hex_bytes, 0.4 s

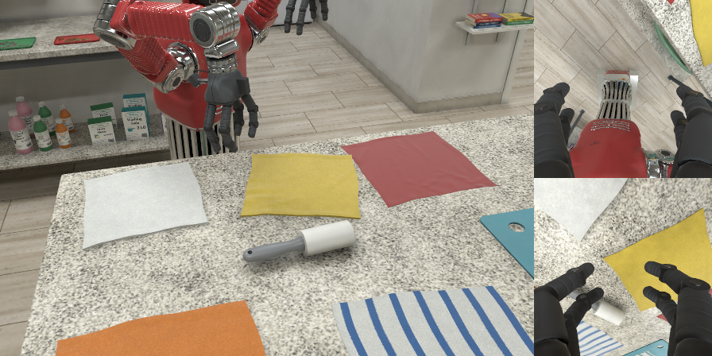R -79 506 920, 11 99 -6, 50 -1 87, 61, tips 18 -43 147, 18 35 147, -18 35 147, -18 -35 147. L 101 396 1368, 0 100 0, -54 0 -84, 126, tips 18 74 147, 18 -74 147, -18 -74 147, -18 74 147. Camera 1549, -1 55 83, 100 2 0

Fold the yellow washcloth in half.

69A74FA077F77477CEA2980085C8008007FC8018007FC801800804801800800800800800800000800800800800800800800800800800800800
